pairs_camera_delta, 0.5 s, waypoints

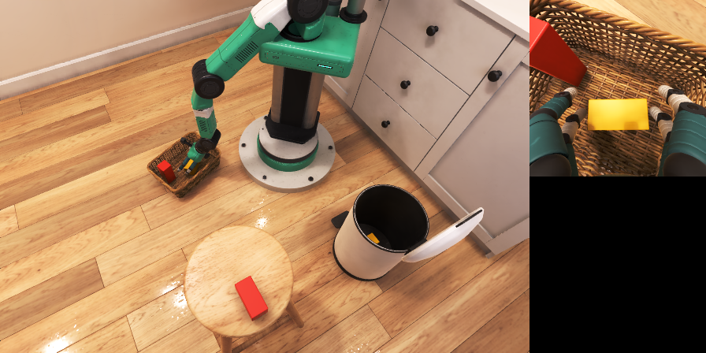R -360 -77 1514, -54 32 78, 28 -81 52, 115, tips 18 -65 147, 18 65 147, -18 58 149, -18 -58 149. Camera 1300, 2 -54 -84

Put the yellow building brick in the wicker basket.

position x=+2 y=-8 z=-14 grip=+1 thumb thumb_x=+0 thumb_y=+0 thumb_z=+0 index index_x=+0 index_y=+0 index_z=+0 middle middle_x=+0 middle_y=+7 middle_z=-2 ring ring_x=+0 ring_y=-7 ring_z=-2
